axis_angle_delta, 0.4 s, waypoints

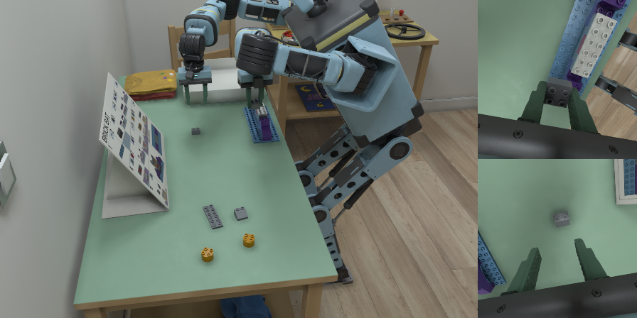R 541 -18 125, 0 0 -100, 100 2 0, 49. L 341 37 128, 1 0 -100, -99 -14 -1, 30. Base. Camera 559 1457 893, -9 -81 -57, -99 12 -1

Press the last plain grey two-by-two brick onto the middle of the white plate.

right position: 0.0 0.0 0.0; rotation: 0.26 -0.96 -0.14 0.2
left position: -3.2 -6.3 -1.3; rotation: -0.04 0.04 -1.00 6.2; gripper: 0.0
base: 0.0 0.0 0.0
